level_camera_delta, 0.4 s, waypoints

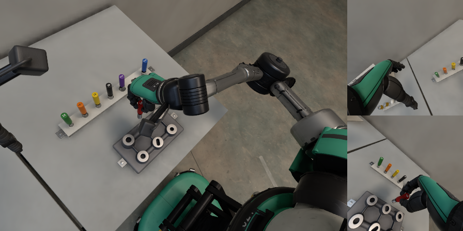R 13 502 236, 0 100 0, -74 0 67, 7, tips 15 35 124, 24 56 125, 5 59 126, -10 43 56, -22 42 51. L -223 348 115, 0 100 0, 74 0 -67, 96, tips 15 12 123, 21 -106 124, 4 -106 125, -13 -107 122, -28 -104 102. Camera 664, 19 90 39, 98 -20 0

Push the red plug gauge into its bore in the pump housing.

R512500438500500500493t502523490i497488495m500486493r500500500l500500500 L500500500500500500500
